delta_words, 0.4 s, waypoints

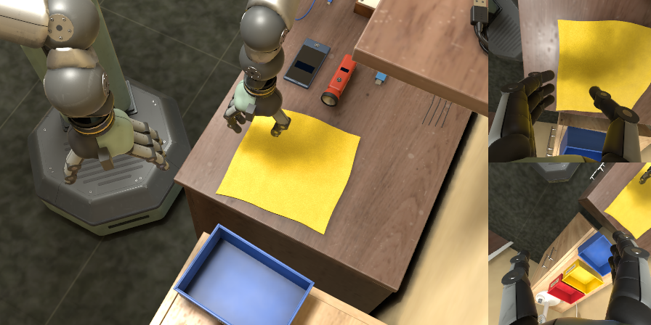R -207 826 381, 0 100 0, 96 0 29, 126, tips 0 -75 145, 23 74 147, 0 74 147, -23 74 147. L 25 1031 567, -2 100 0, 93 2 -37, 56, tips 0 41 145, 23 -32 147, 0 -32 147, -23 -32 147. Camera 1927, 0 91 42, 100 0 0

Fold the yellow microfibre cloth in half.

R right 0 L down 1 tipaway 0 close 10t500490500i500502500m500502500r500502500
